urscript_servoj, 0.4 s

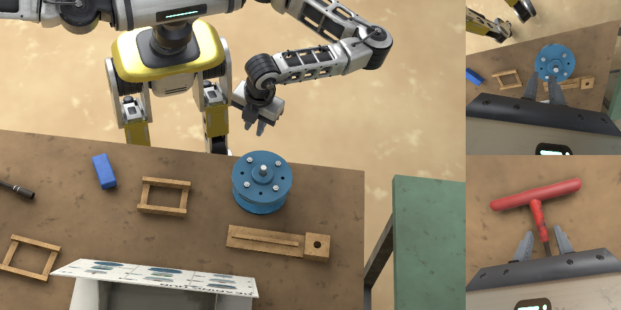R joints 62 109 -109 109 -97 44 -49, 179 -526 820, 0 0 -100, -77 64 0, 42. L joints 84 39 -76 123 92 -101 -143, 343 116 1033, 0 0 -100, 73 68 0, 21. Torso joints 453. Base. Camera 1249 -288 2466, -50 20 -84, 28 96 6
servoj([1.0842, 1.8947, -1.9001, 1.8971, -1.6984, 0.7722, -0.8479]) # right
rq_move(158) # right
servoj([1.4736, 0.6822, -1.3332, 2.1506, 1.6059, -1.7600, -2.5005]) # left
rq_move(206) # left
set_torso([0.453])
set_base([0.000, 0.000, 0.0000])

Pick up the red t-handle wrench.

servoj([1.0809, 1.8830, -1.9073, 1.8880, -1.7007, 0.7618, -0.8421]) # right
rq_move(151) # right
